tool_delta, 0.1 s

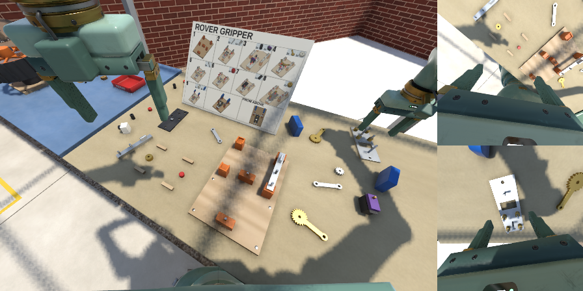R 512 363 356, 0 100 0, -96 0 28, 76. L -150 166 200, 0 100 0, 100 0 2, 110. Base. Camera 431, 0 78 62, 100 0 0

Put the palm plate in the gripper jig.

R499500510 L500500500
